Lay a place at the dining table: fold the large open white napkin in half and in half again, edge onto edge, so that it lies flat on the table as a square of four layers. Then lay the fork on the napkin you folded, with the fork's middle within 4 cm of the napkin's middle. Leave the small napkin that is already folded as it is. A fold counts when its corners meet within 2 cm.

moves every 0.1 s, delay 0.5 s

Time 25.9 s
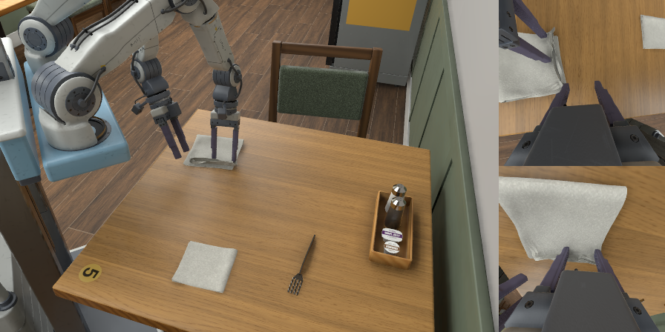C539 R483692494495596471599500483050e462567489 L454679484535587464477471407050e431550507

R499503498
R499496498
R499486497498500501500
R499472495497500501500
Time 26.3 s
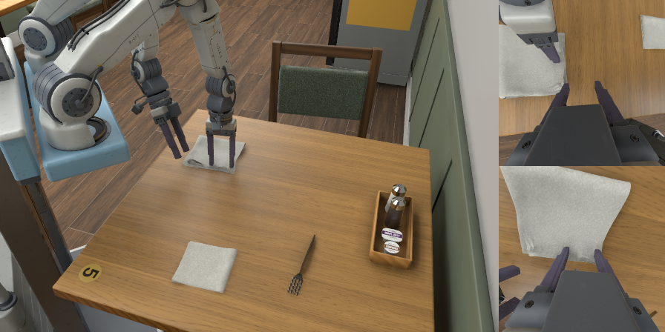C539 R481693489498599489598500483050e464561482 L454679484535587464477471407050e431550507

R498463494497500501500
R498471495
R499484497
hold
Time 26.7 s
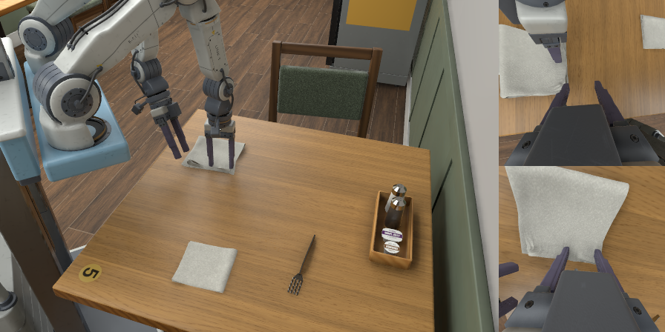C539 R481693489499600493599500483050e465559480 L454679484535587464477471407050e431550507

hold
R500500500
R502500499499500500480
R512501493498501499500
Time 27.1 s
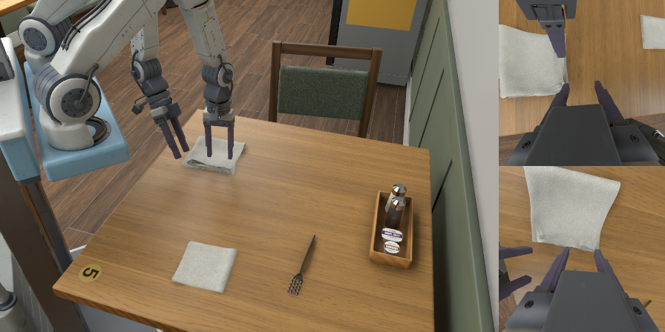C539 R481682487498600490599500483050e460551476 L454679484535587464477471407050e431550507

R524503486497501497500
R535508479496502495500
R538514478496501495500
R529520483497501496500
R517525490
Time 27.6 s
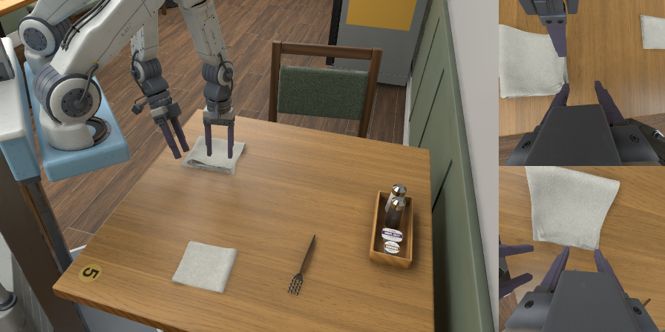C539 R481682486498599490599500483050e460551475 L454679484535587464477471407050e431550507

R506524496
R502520499
R501512500
R500506500
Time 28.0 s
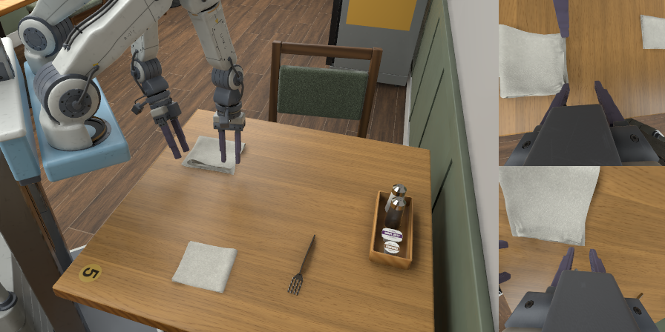C539 R492685480503599486598495481030e467556473 L454679484535587464477471407050e431550507

R498503499500502499500
R495503498500503499500
R493503496500504500500
R492503495500504500500
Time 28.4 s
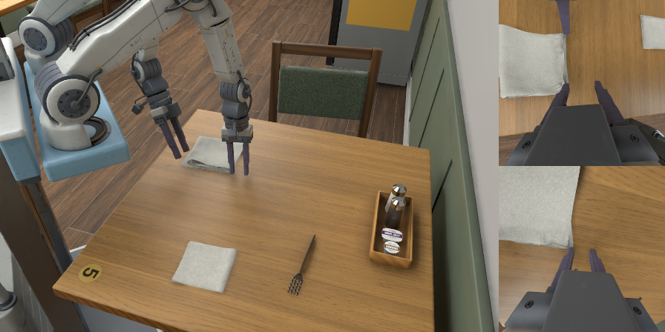C539 R495692478504599485598494481030e470561474 L454679484535587464477471407050e431550507

R494503496
hold
hold
R498503499
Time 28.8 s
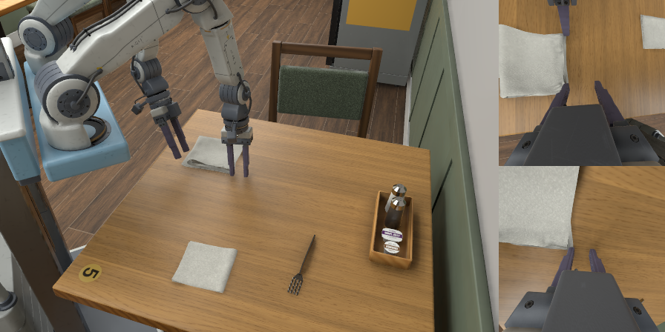C539 R494693478504599485598493479029e470561474 L454679484535587464477471407050e431550507

hold
L499501501501500501470
L496505504505501504500
L491511508510502507500
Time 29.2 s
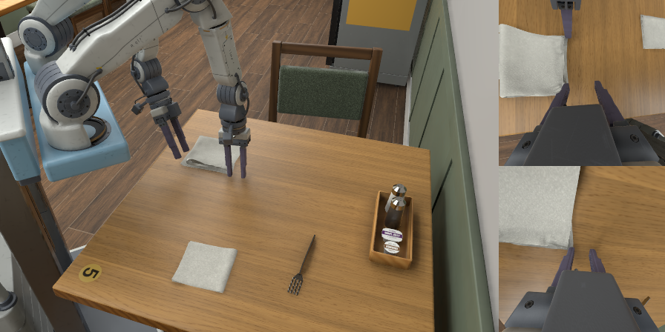C539 R493693477503599486597493476029e470561473 L454679484535587464477471407050e431550507

L488517511515504510500
L487522512517504512500
L490524510515503510500
L494524506510502507500
L497523503
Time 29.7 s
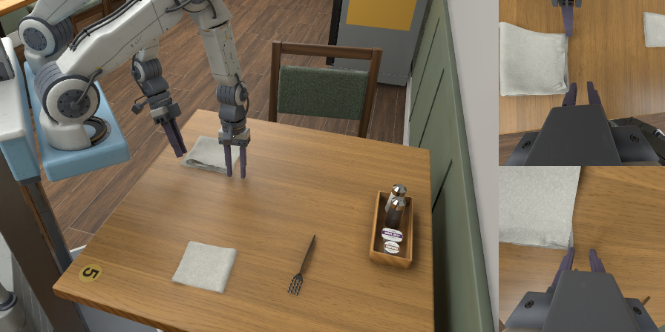C539 R493693477503599486597493476029e470561473 L453681485531590468477475406020e431550506

L500520501
L500513500
R498503499
R496503498499501500500
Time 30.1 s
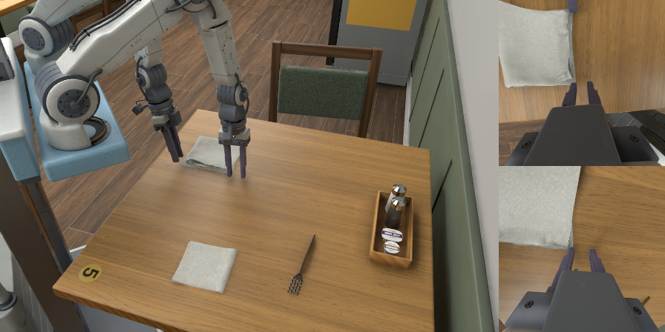C539 R493693477503599486597493476029e470561473 L449688489519597483475488404020e432553501

R495503497499503500500
R493503496500504500500
R493503496
R495503497500502500500
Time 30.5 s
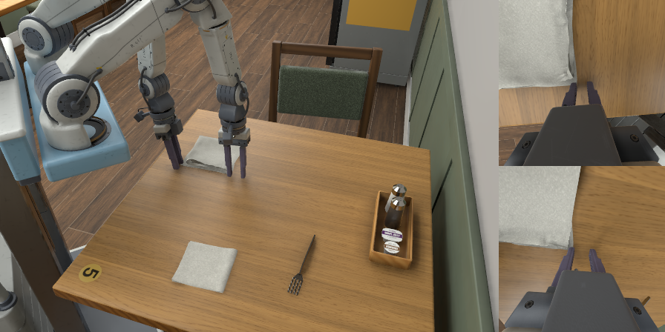C539 R493693477503599485597493476029e470561473 L449693489518597485475489404020e435558499

hold
hold
R498495499
R498486498 L500501500
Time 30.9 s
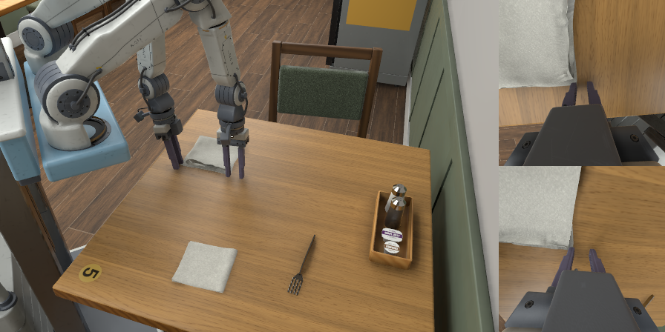C539 R491693476503599486596493473029e470560473 L449693489518597485475490404020e435558499

R501471496 L500494500
R506460490 L500485500
R517462471499501501500 L500469503500500500500
R527473451 L499459511
R536485435499502502500 L497460533
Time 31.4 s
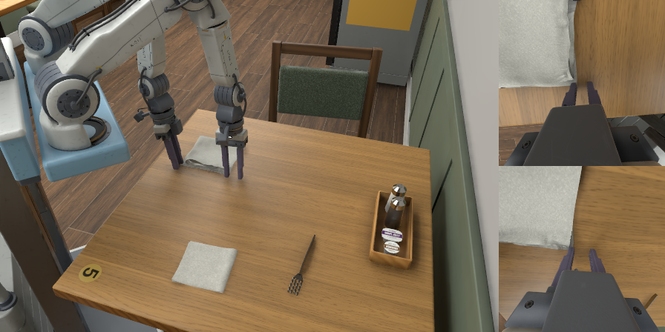C539 R491693476503599486596493472029e470560473 L449693489518597485475490404020e435558499

R539491430499503502500 L493468555
R540494428498503502500 L491477573
R540496428498504502500 L490483578
R539496430498503502500 L491486578
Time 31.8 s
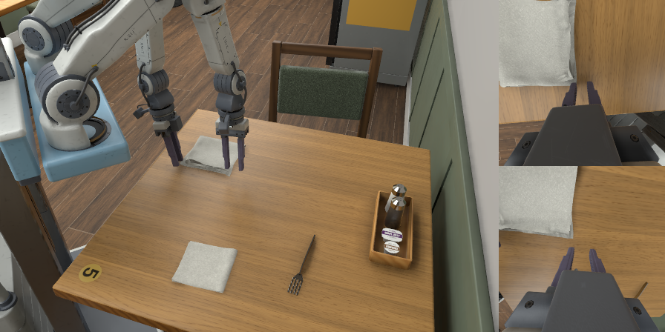C539 R492682473503599485596493472030e466551468 L449689489518597485475489404020e432554500

R537496434498503502500 L491487574
R536496434498503502500 L492488567
R538495432498503502500 L493490559
R539497430498503502500 L494494542
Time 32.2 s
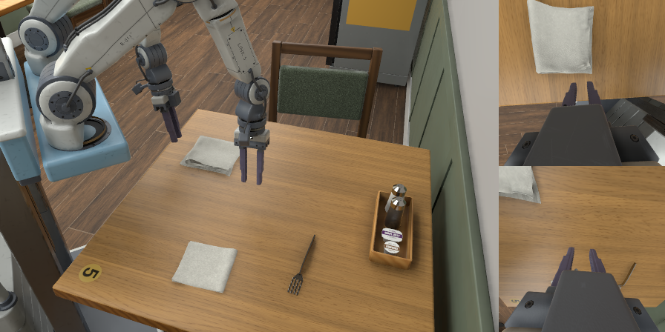C539 R507677447499599484595496469030e473551447 L447676508518597484475489404020e423541520

R538500432499503503500 L497497523
R530510445499503502500
R520521463499502501500
R510522482
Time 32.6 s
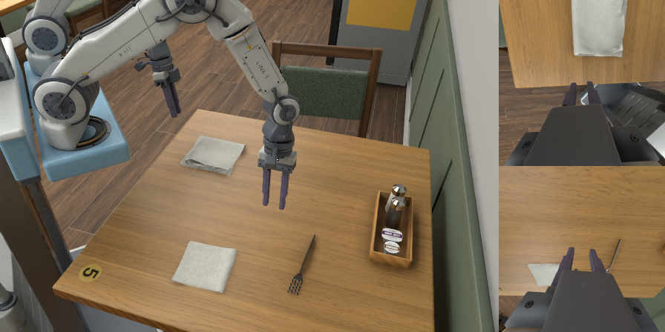C539 R519676427496598483594497465030e477555437 L444672530518597484475489404020e417539535

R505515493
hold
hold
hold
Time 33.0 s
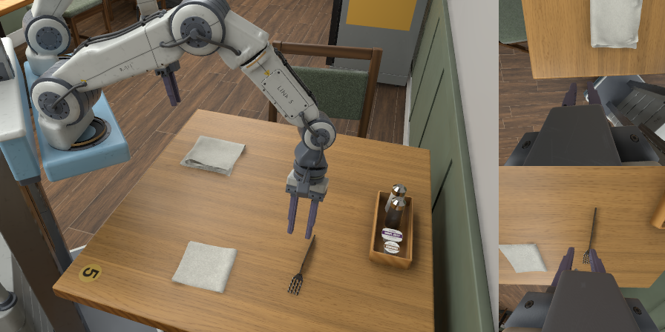C539 R531676404492598482592500462030e482565424 L443670541518597484475489404020e413538541

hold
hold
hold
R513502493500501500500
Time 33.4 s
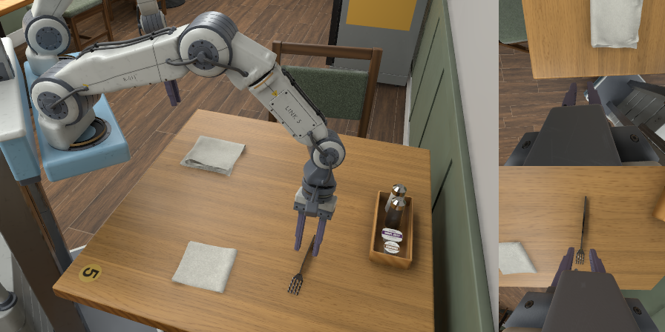C539 R534682399492598481592500461030e485571421 L443670541518597485475489404020e414538541

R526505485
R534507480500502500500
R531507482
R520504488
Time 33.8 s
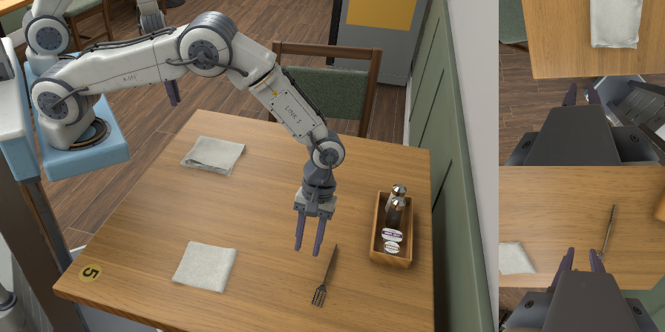C539 R534682399492598481592500461030e485571421 L443671541518597485475489404020e414538541

hold
hold
R501500500
hold
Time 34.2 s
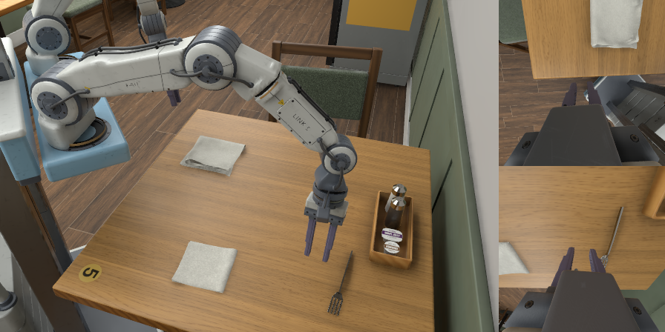C539 R541683395492598481592500460030e487579419 L443671540518597485475489404020e414538541

hold
R503500498504500498500
R507501496508500496500
R511502493513500494500
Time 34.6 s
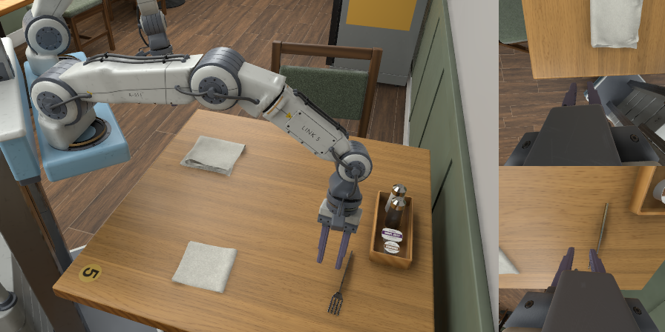C539 R546684392492598481591500459030e489586418 L443671541518597485475489404020e414538541

R513503492516500493500
R514504491518500493500
R514505491518500492500
R512509493517500492500
R510513494516500492500
